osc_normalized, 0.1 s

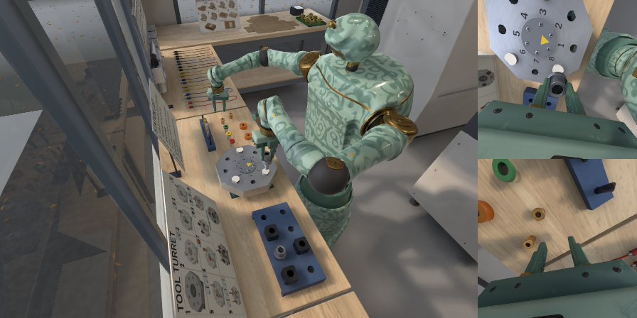R 478 -477 859, 1 0 -100, 94 -35 1, 42. L 409 60 981, 0 1 -100, -100 -1 0, 30. Base. Camera 674 628 1621, -18 -66 -73, -96 29 -3

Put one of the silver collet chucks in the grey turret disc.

[0.000, 0.000, 0.000, 0.000, 0.000, 0.000, 0.24, -0.054, -0.130, -0.018, -0.003, 0.016, 0.001, 1.00, 0.000, 0.000, 0.000]
